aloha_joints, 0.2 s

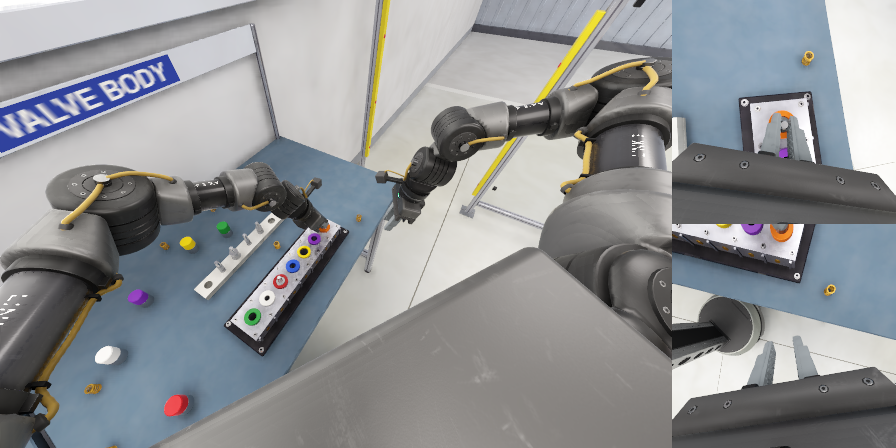R joints 106 65 -122 130 -57 -6 -90, 409 -337 143, 13 24 -96, 87 -50 0, 26. L joints 86 -10 -115 71 -35 0 -81, 536 -182 78, 13 -50 -86, -97 -26 1, 10. Torso joints 829. Base. Camera 117 -32 657, 54 -26 -80, -43 -90 0
[1.501, -0.177, -2.006, 1.238, -0.613, -0.007, -1.414, 0.09, 1.853, 1.131, -2.126, 2.261, -0.989, -0.097, -1.568, 0.23, 0.829, 0.000, 0.000, 0.000]

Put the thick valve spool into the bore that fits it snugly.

[1.492, -0.179, -2.012, 1.230, -0.609, -0.011, -1.420, 0.00, 1.853, 1.130, -2.126, 2.260, -0.988, -0.097, -1.568, 0.23, 0.830, 0.000, 0.000, 0.001]
